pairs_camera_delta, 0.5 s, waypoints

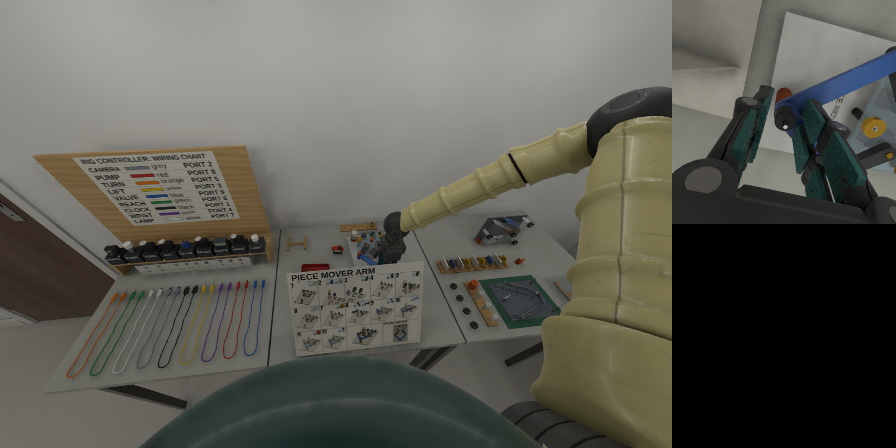R 195 167 875, 0 71 71, -12 -70 70, 32. Base. Head -5 45. Camera 836, 0 -71 -71

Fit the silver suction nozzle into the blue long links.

position x=+1 y=-23 z=-20 rotation rx=+0.0 ry=-0.1 rz=+0.1 grip=+3 | base forward=+0 left=+0 turn_left=+0.0
